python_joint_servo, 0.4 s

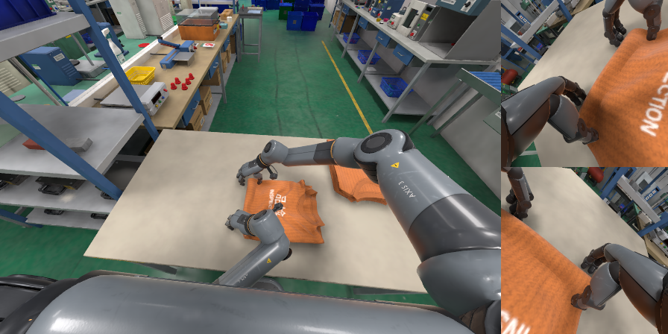R joints 79 24 -121 59 -17 30 91, 549 42 20, 0 -7 -100, -1 100 -7, 57, tips 17 10 124, 27 83 124, 6 83 124, -16 83 121. L joints -12 1 -54 102 -40 -105 106, 341 47 19, -3 -7 -100, -46 -88 8, 62, tips 17 -7 124, 27 -86 125, 6 -86 124, -16 -86 121. Torso joints 734. Base. Head 5 52. Camera 124 7 682, 61 5 -79, 9 -100 0
right.servo_j([1.371, 0.418, -2.107, 1.027, -0.294, 0.527, 1.585])
right.gripper.move(0.057)
right.move_thumb(0.017, 0.010, 0.124)
right.move_index(0.027, 0.083, 0.124)
right.move_middle(0.006, 0.083, 0.124)
right.move_ring(-0.016, 0.083, 0.121)
left.servo_j([-0.211, 0.010, -0.941, 1.787, -0.702, -1.838, 1.845])
left.gripper.move(0.062)
left.move_thumb(0.017, -0.007, 0.124)
left.move_index(0.027, -0.086, 0.125)
left.move_middle(0.006, -0.086, 0.124)
left.move_ring(-0.016, -0.086, 0.121)
torso.move(0.734)
base.move(0.000, 0.000, 0.000)
head.move(0.088, 0.909)

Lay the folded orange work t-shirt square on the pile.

right.servo_j([1.362, 0.434, -2.102, 1.031, -0.295, 0.532, 1.570])
right.gripper.move(0.029)
right.move_thumb(0.017, 0.023, 0.124)
right.move_index(0.026, 0.069, 0.124)
right.move_middle(0.006, 0.070, 0.124)
right.move_ring(-0.015, 0.070, 0.121)
left.servo_j([-0.213, -0.001, -0.954, 1.773, -0.711, -1.843, 1.857])
left.gripper.move(0.035)
left.move_thumb(0.017, -0.021, 0.124)
left.move_index(0.026, -0.072, 0.125)
left.move_middle(0.006, -0.072, 0.124)
left.move_ring(-0.015, -0.072, 0.121)
head.move(0.086, 0.908)
